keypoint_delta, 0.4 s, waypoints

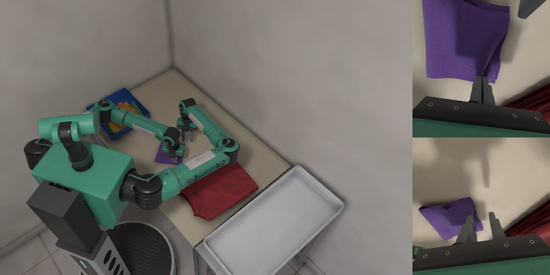R -106 1470 1134, -5 96 -29, 99 0 -16, 32. L -170 1512 1024, 0 100 0, 99 0 -17, 2. Base. Camera 1543, 0 79 61, 100 0 0

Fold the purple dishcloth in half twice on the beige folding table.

R500500500500500500500500500 L505496501496501500504501498 B500500500
